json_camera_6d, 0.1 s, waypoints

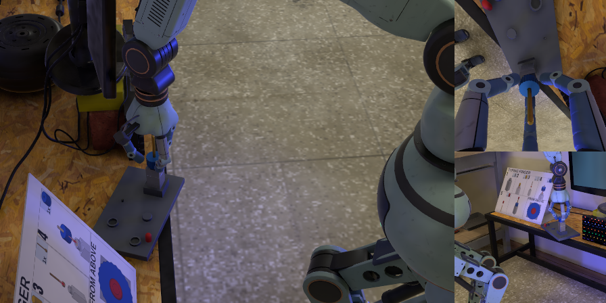R -143 11 1468, -4 73 68, -45 -62 64, 36, tips 0 -26 146, 23 12 146, -23 13 146. Camera 1102, 2 -74 -67
{"arm": {"position": [-0.143, 0.011, 1.468], "rotation": [-0.891, 0.280, -0.358, -0.452, -0.622, 0.640], "gripper": 0.036, "thumb": [0.000, -0.026, 0.146], "index": [0.023, 0.012, 0.146], "middle": [-0.023, 0.013, 0.146]}}

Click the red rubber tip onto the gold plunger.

{"arm": {"position": [-0.143, 0.007, 1.464], "rotation": [-0.893, 0.277, -0.355, -0.448, -0.623, 0.641], "gripper": 0.036, "thumb": [0.000, -0.026, 0.146], "index": [0.023, 0.013, 0.146], "middle": [-0.022, 0.013, 0.147]}}
